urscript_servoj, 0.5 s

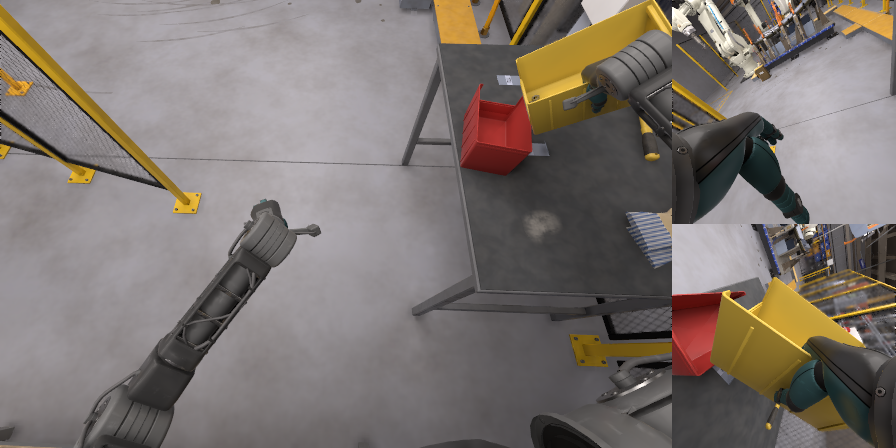R joints -17 81 21 93 35 -72 20, 454 -744 285, -26 -54 -80, 90 -45 1, 0, tips 15 37 124, 21 48 125, 4 49 123, -12 49 122. L joints 35 16 -58 100 7 -86 59, 523 2 102, 0 0 -100, -100 0 0, 96, tips 15 12 123, 21 -106 124, 4 -106 125, -13 -107 122. Torso joints 370. Base. Camera 215 -23 751, 38 -16 -91, -38 -92 0
servoj([-0.3053, 1.4086, 0.3587, 1.6187, 0.6049, -1.2627, 0.3453]) # right
rq_move(255) # right
set_thumb([0.015, 0.037, 0.124]) # right
set_index([0.021, 0.048, 0.125]) # right
set_middle([0.004, 0.049, 0.123]) # right
set_ring([-0.012, 0.049, 0.122]) # right
servoj([0.6111, 0.2768, -1.0112, 1.7481, 0.1152, -1.4949, 1.0218]) # left
rq_move(0) # left
set_thumb([0.015, 0.012, 0.123]) # left
set_index([0.021, -0.106, 0.124]) # left
set_middle([0.004, -0.106, 0.125]) # left
set_ring([-0.013, -0.107, 0.122]) # left
set_torso([0.370])
set_base([0.000, 0.000, 0.0000])

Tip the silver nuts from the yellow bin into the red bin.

servoj([-0.6267, 1.8782, 0.2279, 1.4760, 0.6506, -1.0714, 0.6183]) # right
set_thumb([0.021, 0.080, 0.099]) # right
set_index([0.018, 0.023, 0.111]) # right
set_middle([0.005, 0.044, 0.120]) # right
set_ring([-0.011, 0.039, 0.117]) # right
servoj([0.6114, 0.2757, -1.0107, 1.7476, 0.1164, -1.4951, 1.0217]) # left
set_base([0.000, 0.000, -0.0002])
